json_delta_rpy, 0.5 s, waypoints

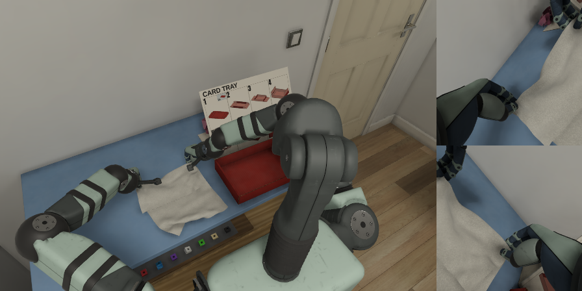R 591 -40 92, 6 9 -99, 99 13 7, 0, tips 14 37 102, 18 48 105, 4 47 105, -11 43 102. L 589 161 89, 5 -9 -99, -99 12 -6, 0, tips 14 -38 102, 17 -49 105, 4 -45 104, -11 -43 102. Base. Camera -87 206 911, 62 -33 -71, -47 -88 0

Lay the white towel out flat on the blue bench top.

{"right": {"position": {"x": 44.3, "y": -0.5, "z": -35.0}, "rotation": {"roll": -0.4, "pitch": -1.3, "yaw": -1.0}, "thumb": {"thumb_x": 0.9, "thumb_y": 13.0, "thumb_z": -6.0}, "index": {"index_x": -0.8, "index_y": -10.7, "index_z": -4.1}, "middle": {"middle_x": 0.1, "middle_y": -4.6, "middle_z": -2.1}, "ring": {"ring_x": 0.0, "ring_y": -0.1, "ring_z": 0.0}}, "left": {"position": {"x": 46.3, "y": 0.0, "z": -33.2}, "rotation": {"roll": 0.1, "pitch": -1.2, "yaw": 0.8}, "thumb": {"thumb_x": 0.8, "thumb_y": -12.0, "thumb_z": -5.9}, "index": {"index_x": 0.2, "index_y": 10.8, "index_z": -4.2}, "middle": {"middle_x": 0.2, "middle_y": 2.1, "middle_z": -0.9}, "ring": {"ring_x": 0.0, "ring_y": 0.1, "ring_z": 0.0}}, "base": {"forward": 0.1, "left": 0.0, "turn_left": 0.0}}
